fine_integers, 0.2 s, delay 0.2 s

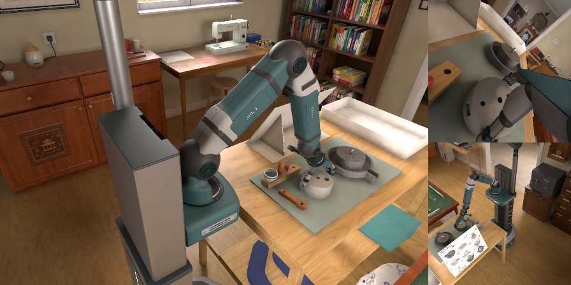R 588 -30 835, 0 0 -100, 100 -8 0, 96, tips 15 -21 118, 21 114 119, 4 112 123. Base. Camera -245 -521 1593, 47 69 -56, 83 -55 1
58835,-2956,83519,23131,21252,6,9600,1502,-2138,11830,2101,11433,11883,426,11168,12330,0,0,0

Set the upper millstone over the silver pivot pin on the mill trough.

58839,-2925,83781,23142,21257,-9,9600,1606,1615,12476,2019,8774,12597,409,9373,12595,-5,0,5
